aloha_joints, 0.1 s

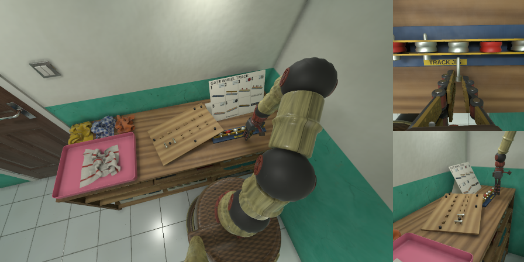R joints 35 16 42 96 1 26 -38, 436 -284 53, 0 0 -100, 3 -100 0, 12. Torso joints 255. Base. Camera 43 171 932, 50 -13 -85, -25 -97 0
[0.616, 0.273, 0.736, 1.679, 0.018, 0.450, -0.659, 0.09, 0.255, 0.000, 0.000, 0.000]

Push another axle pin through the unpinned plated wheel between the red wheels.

[0.614, 0.275, 0.734, 1.676, 0.018, 0.454, -0.676, 0.05, 0.255, 0.000, 0.000, 0.000]
